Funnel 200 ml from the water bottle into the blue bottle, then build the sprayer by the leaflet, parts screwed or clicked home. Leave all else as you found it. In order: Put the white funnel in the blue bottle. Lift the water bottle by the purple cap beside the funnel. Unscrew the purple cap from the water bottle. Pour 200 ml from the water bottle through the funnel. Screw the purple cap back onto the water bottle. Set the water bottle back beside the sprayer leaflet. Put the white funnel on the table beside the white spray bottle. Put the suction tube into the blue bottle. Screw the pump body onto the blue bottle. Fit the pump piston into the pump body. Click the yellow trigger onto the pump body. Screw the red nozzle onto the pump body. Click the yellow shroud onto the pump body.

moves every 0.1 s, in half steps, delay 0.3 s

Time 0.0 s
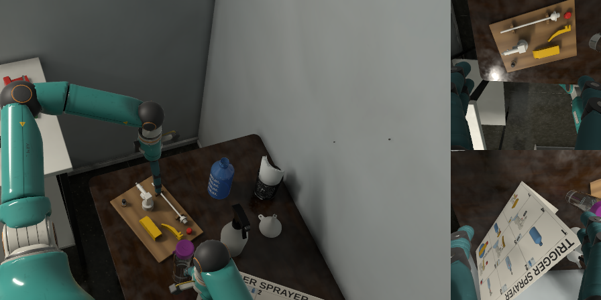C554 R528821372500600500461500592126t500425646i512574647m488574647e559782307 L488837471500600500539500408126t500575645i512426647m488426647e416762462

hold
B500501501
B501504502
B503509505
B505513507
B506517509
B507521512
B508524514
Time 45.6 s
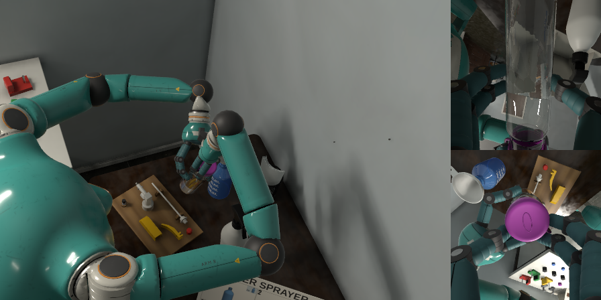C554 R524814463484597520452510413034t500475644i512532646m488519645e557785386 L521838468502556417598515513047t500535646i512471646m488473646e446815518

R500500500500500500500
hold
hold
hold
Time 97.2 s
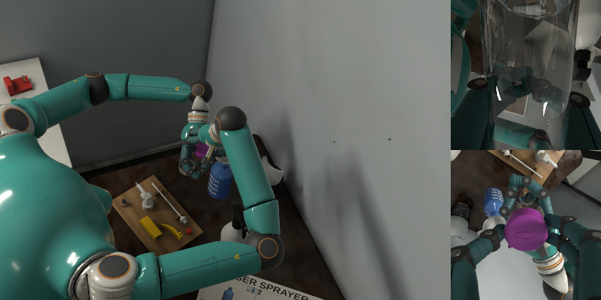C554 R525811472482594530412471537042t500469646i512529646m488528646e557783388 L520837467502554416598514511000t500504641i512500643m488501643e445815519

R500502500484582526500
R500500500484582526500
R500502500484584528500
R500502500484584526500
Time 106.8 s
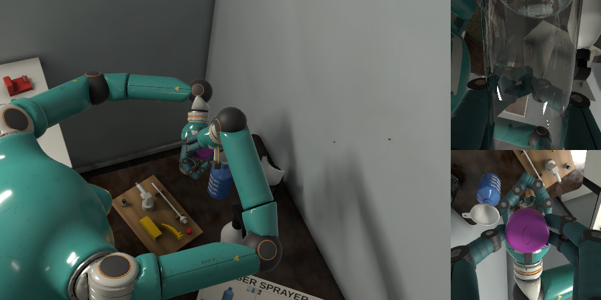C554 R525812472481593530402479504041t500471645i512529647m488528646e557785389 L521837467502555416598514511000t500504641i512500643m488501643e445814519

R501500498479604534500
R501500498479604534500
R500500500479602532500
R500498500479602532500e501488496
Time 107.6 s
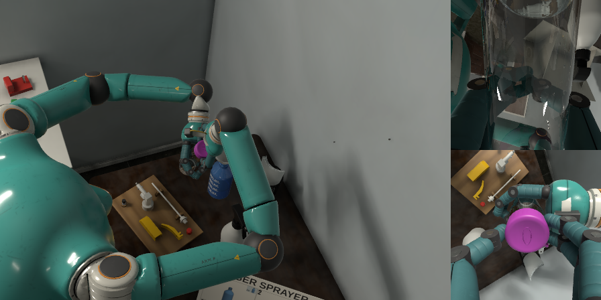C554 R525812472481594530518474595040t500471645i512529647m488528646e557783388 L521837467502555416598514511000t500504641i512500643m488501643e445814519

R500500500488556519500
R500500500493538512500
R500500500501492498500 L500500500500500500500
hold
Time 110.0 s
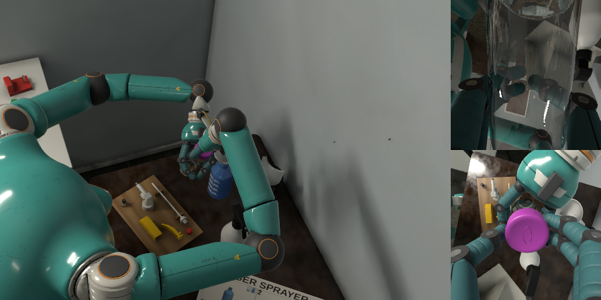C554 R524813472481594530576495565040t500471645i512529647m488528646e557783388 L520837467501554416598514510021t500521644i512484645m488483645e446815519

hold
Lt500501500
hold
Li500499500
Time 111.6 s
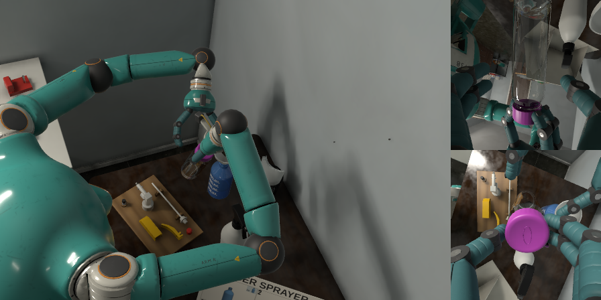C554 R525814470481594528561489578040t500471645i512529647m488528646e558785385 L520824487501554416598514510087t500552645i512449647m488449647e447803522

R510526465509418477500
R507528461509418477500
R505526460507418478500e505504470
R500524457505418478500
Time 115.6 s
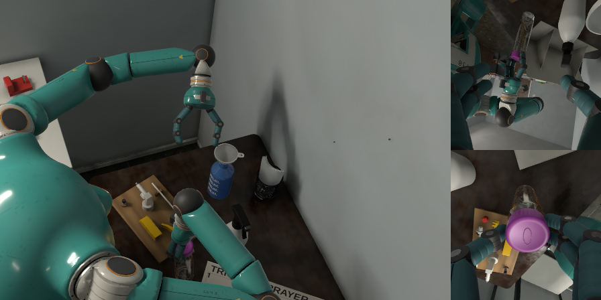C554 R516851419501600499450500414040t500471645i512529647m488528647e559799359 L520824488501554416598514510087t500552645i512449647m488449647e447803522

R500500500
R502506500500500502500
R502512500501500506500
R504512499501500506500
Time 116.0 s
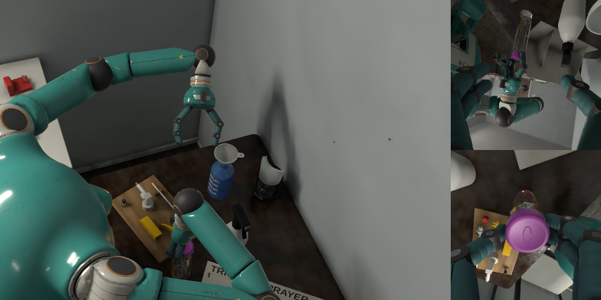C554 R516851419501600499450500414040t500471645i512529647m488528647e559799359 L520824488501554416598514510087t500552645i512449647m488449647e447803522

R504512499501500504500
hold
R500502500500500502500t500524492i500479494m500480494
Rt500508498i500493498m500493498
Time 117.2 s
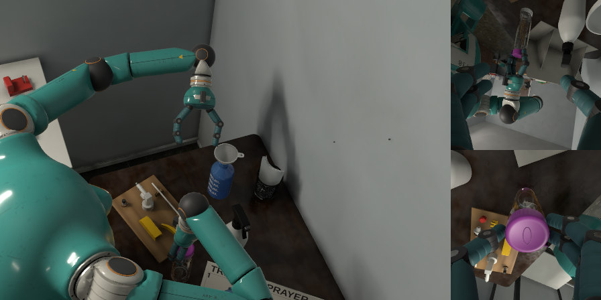C554 R517854419497600500450499414050t500466645i512534647m488533647e559800355 L520824488501554416598514510087t500552645i512449647m488449647e447803522

Rt500497500
hold
R500496500t500498501i500502500m500502500
R500478498t500498500
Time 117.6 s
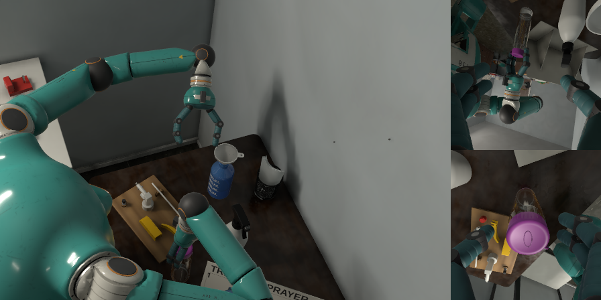C554 R517854418497600500450499414080t500451645i512548647m488548647e559800355 L520824488501554416598514510087t500552645i512449647m488449647e447803522

R500458498t500498500i500503500m500503500
R500450500m500502500
R500452500t500499500e505464505
R500470500500500500500
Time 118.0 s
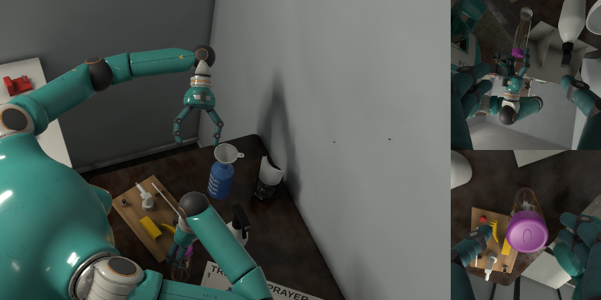C554 R517850418497600500450499414084t500449646i512550647m488550647e559798356 L520824488501554416598514510087t500552645i512449647m488449647e447803522

R500490500
hold
hold
hold
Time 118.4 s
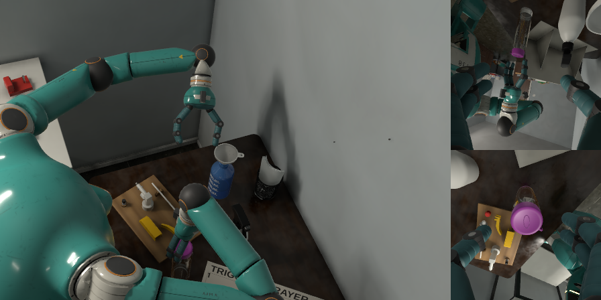C554 R517842418497600501450499414087t500448646i512551647m488551647e560793356 L520824488501554416598514510087t500552645i512449647m488449647e447803522

hold
hold
L522506505525484519500t500502500i500498500m500498500
L545514510550466540500t500503500i500497500m500496500
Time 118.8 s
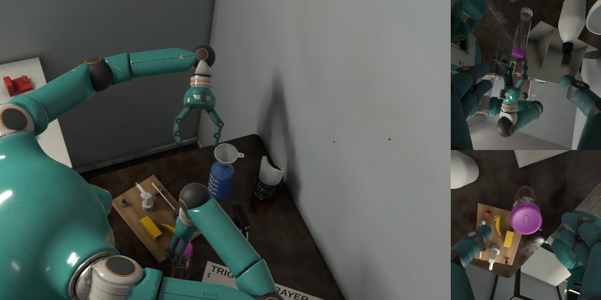C554 R517842418497600501450499414087t500448646i512551647m488551647e560793356 L520824488501554416598514510087t500552645i512449647m488449647e447803522

L554514510561458541500t500503500m500497500
L554520510564456536500t500503500i500497500m500497500
L554518512565452530500
L554518512563448524500t500501500
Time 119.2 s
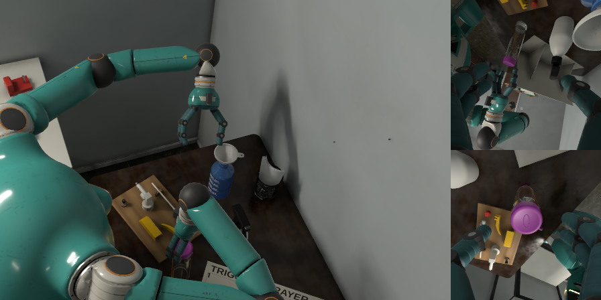C554 R517842418497600501450499414087t500448646i512551647m488551647e560793356 L526826490501573432591527531091t500554645i512447647m488447647e453793520

L552518511562446518500
L547516508557448515500
L530510503537466508500
hold
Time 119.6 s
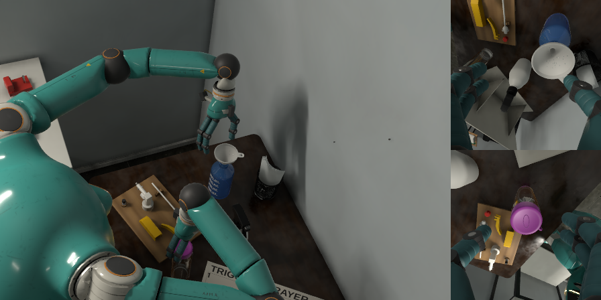C554 R517842418497600500450499414087t500448646i512551647m488551647e560793356 L538831493500597474566519573095t500556645i512445647m488445647e465782510

L500500502
hold
hold
hold
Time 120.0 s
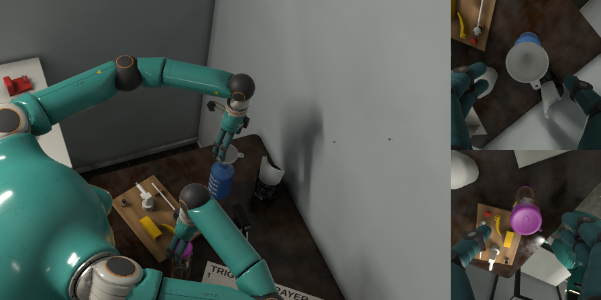C554 R517842418497600501450499414087t500448646i512551647m488551647e560793356 L543833494498600496549504587095t500556645i512445647m488445647e470779505

hold
L499518502t500497500m500501500
L500536502498498500500t500493500i500503500m500504500
L500544500t500499500i500499500m500500499
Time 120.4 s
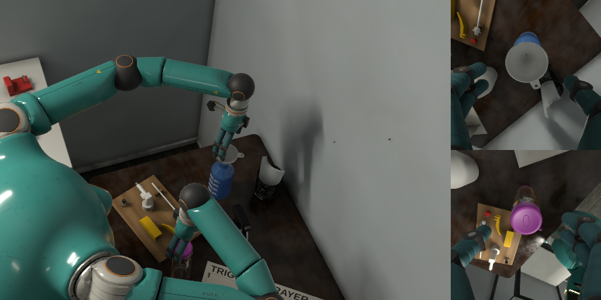C554 R517842418497600501450499414087t500448646i512551647m488551647e560793356 L543833494499600496549504587095t500556645i512445647m488445647e470779505

L500542500500500498500t500496500i500503500m500503500
L500540500500500498500t500501500m500503500
L500538500t500499500i500504500
L502524500t500499500i500501500m500503500
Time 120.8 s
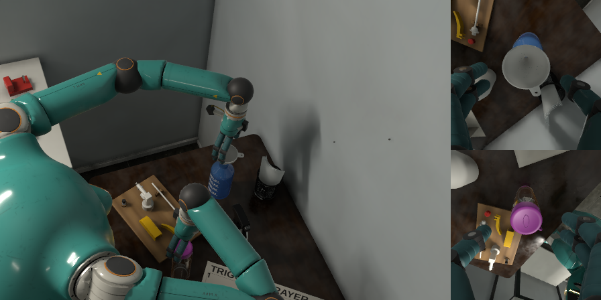C554 R517842418497600501450499414087t500448646i512551647m488551647e560793356 L543840495499600495548505587090t500553646i512445647m488446646e469784505

Lt500492500i500505500m500507500
L500500500500500498500t500499500i500501500m500502500
Lt500496500i500505500m500504500
Lt500499500m500505500
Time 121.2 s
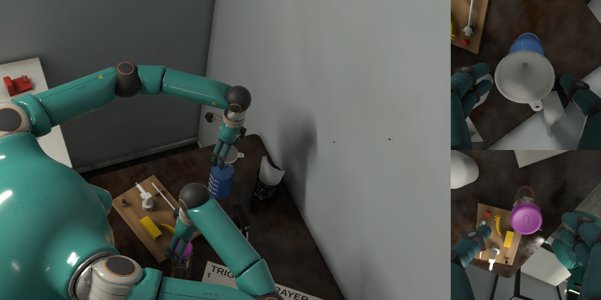C554 R517842418497600501450499414087t500448646i512551647m488551647e560793356 L543846495499600495548505588085t500551646i512448647m488450647e470787505

Lt500498500i500504500
Lt500498500i500504500m500505500
Lt500498500i500504500m500505500
Lt500497500i500504500m500505500
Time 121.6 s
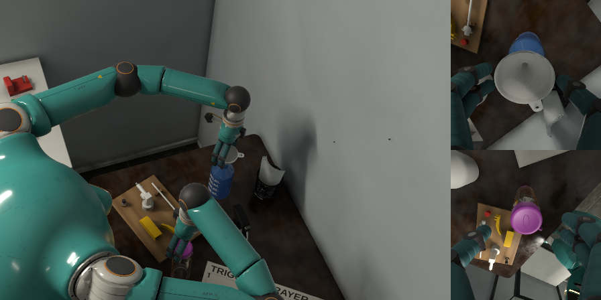C554 R517842418497600501450499414087t500448646i512551647m488551647e560793356 L543846495500600495548505588076t500547646i512453647m488456647e469787506

Lt500496500i500505500m500505500
Lt500495500i500505500m500505500
Lt500500499i500505500m500501500
Lt500501500i500505500
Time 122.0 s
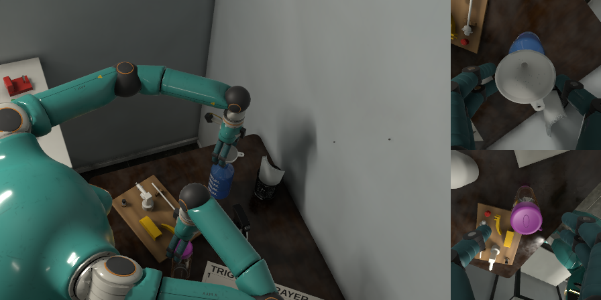C554 R517842418497600501450499414087t500448646i512551647m488551647e560793356 L543846495500600495548505588068t500544646i512457647m488461647e469787506

Lt500497500i500501500m500502500
Lt500490499i500504499m500506499
Lt500485499i500508499m500510499
Lt500486498i500510498m500511498
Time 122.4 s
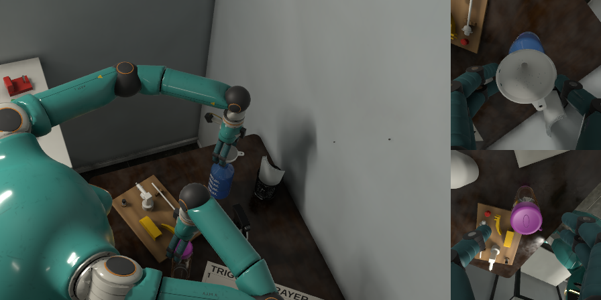C554 R517842418497600501450499414087t500448646i512551647m488551647e560793356 L543846495500600495548505588066t500544645i512462647m488462647e469787506

Lt500486498i500512498m500512498
Lt500486498m500513498
hold
hold
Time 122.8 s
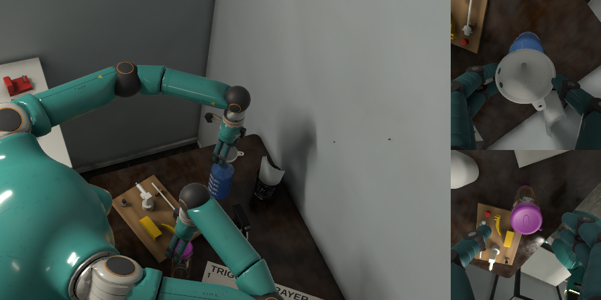C554 R517842418497600501450499414087t500448646i512551647m488551647e560793356 L543846495500600495548505588061t500541645i512462646m488463646e469787506

hold
hold
hold
hold
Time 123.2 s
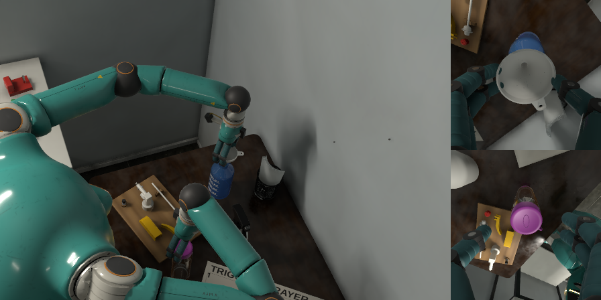C554 R517842418497600501450499414087t500448646i512551647m488551647e560793356 L543846495500600495548505588060t500541645i512463646m488464646e469787506

L500470500
L500440500
R500498500 L500426500
R505494503503502503500t500503500i500497500m500496500 L500432500498500499500
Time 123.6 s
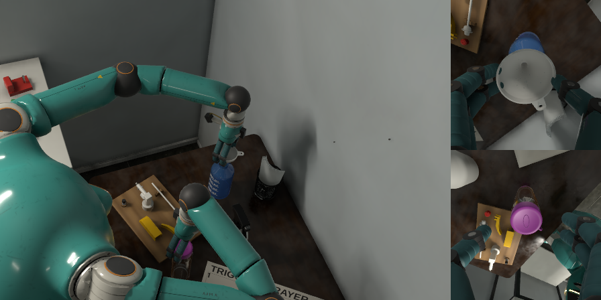C554 R517842418497600501450499414087t500448646i512551647m488551647e560793356 L543846495500600495548505588060t500540645i512463646m488464646e469786506

R517482510509506510500t500505500i500498500m500498500 L506438501489500490500
R529470520513512520500t500512500i500493500m500492500 L514444499481502482500
R546452530521518530500t500503500m500495500 L522450499474504469500
R560438537527522539500t500504500i500493500m500492500 L530456495466506461500
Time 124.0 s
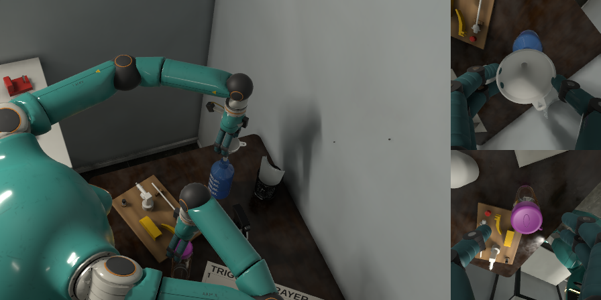C554 R517841419495600502449499414084t500449646i512550647m488550647e560792353 L544830494502600493548505587060t500540645i512463646m488464646e468778507

R569436541531524546500t500505500i500489500m500489500 L525462494463506455500
R572440547532522550500t500507500i500489500m500488500 L520468489460504452500
R577446548533522552500t500511500i500489500m500490500 L513474485460504450500
R579452549531520554500t500512500m500493500 L506478482459504448500
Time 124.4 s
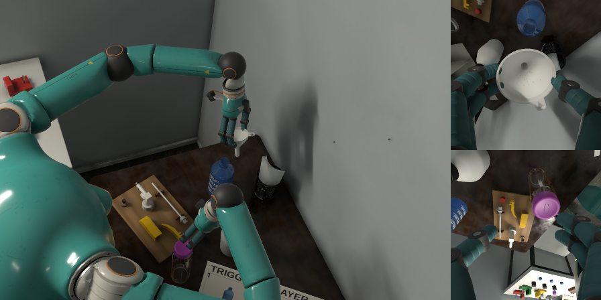C554 R528830426472594521437499422070t500456646i512543647m488542647e557788340 L550820493525593471553512584060t500540645i512463646m488464646e460781515

R579458549530518559500t500511500i500494500m500495500 L499480478459502448500e436598525
R578462552531516561500t500505500i500494500m500494500 L492482473459502448500
R578464552529516561500t500504500i500494500m500494500 L483482469459502446500
R576468554525514562500t500507499i500494499m500495499e498566581 L475482465461502446500
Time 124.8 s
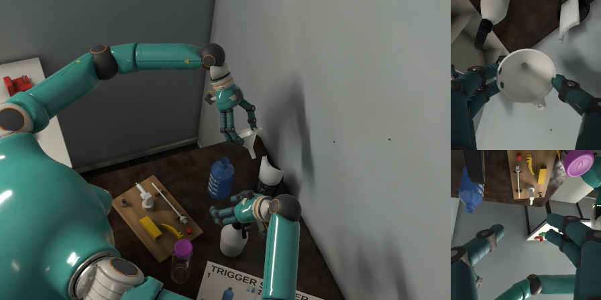C554 R545817437444568548428489432045t500469646i512531647m488531647e556796340 L552813489554564446561515578060t500540645i512463646m488464646e447798524

R576470554525510562500t500503500i500497500m500497500e491572603 L468482460463500447500
R571476549522508561500e487560610 L466482461464500451500
R542488531511504539500e488534571 L478490476476500469500
R511496512503502514500t500499500e496510526
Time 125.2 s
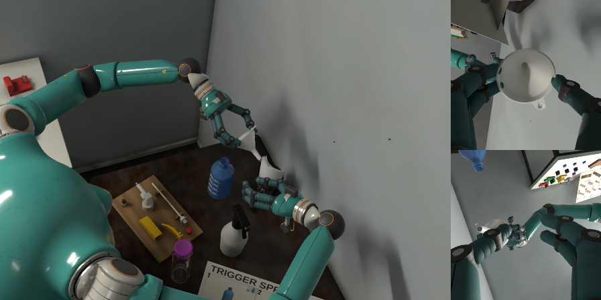C554 R562808449429525566430469435032t500476645i512525647m488525646e556811358 L548808481571520432567512573060t500540645i512463646m488464646e435822521

hold
hold
hold
hold
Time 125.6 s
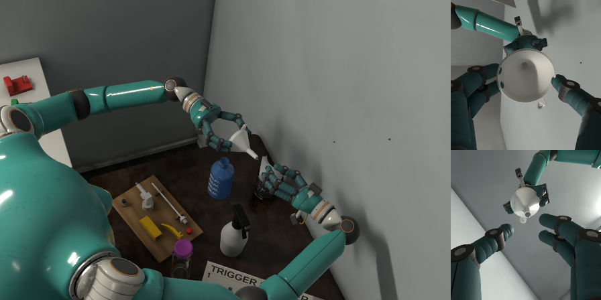C554 R569805454428502569437459434031t500475646i512524647m488524647e555815367 L545805478573498432568509572060t500540645i512463646m488464646e432831516

hold
hold
hold
R483498514496502501500t500502499i500497499m500498499
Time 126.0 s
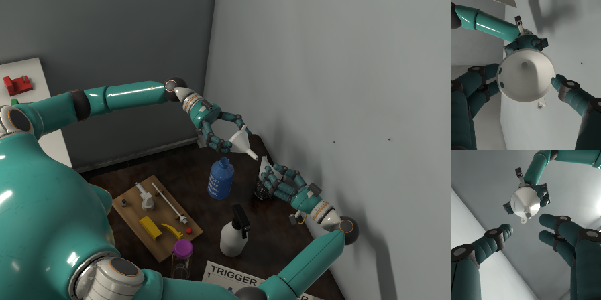C554 R569805454428502569436459434032t500475646i512524647m488524647e555815367 L545805477573498431569510572060t500540645i512463646m488464646e432832516

R468498528492506502500t500505499i500495499m500496499
R464498529492506500500t500501500i500499500m500499500
R469498526494504499500t500503500i500498500m500498500
R473500525496504501500i500498500m500498500
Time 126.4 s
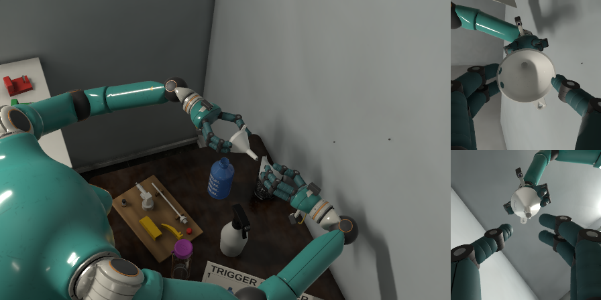C554 R567805456428503570436458436029t500476645i512523647m488523646e554817366 L545805477573498431569510572060t500540645i512463646m488464646e432832516

R476502522m500499500 L502502500
R480502519t500505499i500496499m500496499
R484500518t500500501i500499500m500500501
R490500511t500503499i500497499m500497499
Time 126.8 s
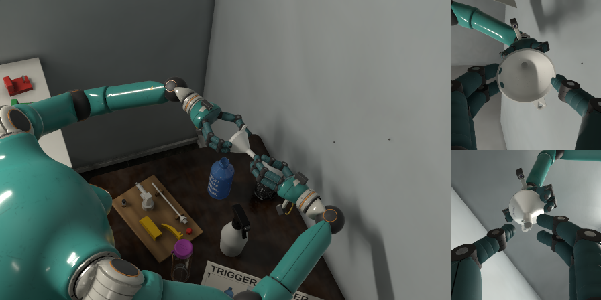C554 R560805462431506572434455440023t500480645i512520646m488520646e553819365 L545805477573498431569510572060t500540645i512463646m488464646e432832516

Rt500499500i500500501m500501500
Rt500503499i500498499m500497499
Rt500500501i500501500m500500501
R500500500t500503499i500498499m500497499
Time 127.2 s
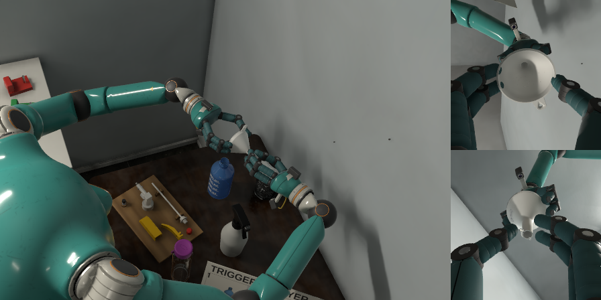C554 R557805465431506572434455440019t500482645i512517646m488518646e553820366 L545805477573498431569510572060t500540645i512463646m488464646e432832516

R500500500498500500500t500503501i500497501m500497501
Ri500497501m500496501
Rt500503501i500497501m500497501
Rt500504500i500495500m500495500
